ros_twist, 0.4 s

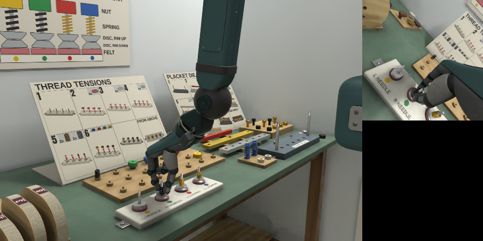R 522 139 46, 2 0 -100, 97 26 2, 2, tips 16 34 125, 16 58 126, 7 44 66. Camera -17 574 341, 72 -66 -20, -68 -74 0

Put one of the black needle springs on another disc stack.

twist: {linear: {x: 0.000, y: 0.000, z: 0.000}, angular: {x: 0.00, y: 0.00, z: 0.00}}
gripper: {position: 0.016}
thumb: {thumb_x: -0.001, thumb_y: -0.025, thumb_z: -0.002}
index: {index_x: -0.003, index_y: 0.028, index_z: 0.000}
middle: {middle_x: 0.000, middle_y: 0.000, middle_z: 0.005}
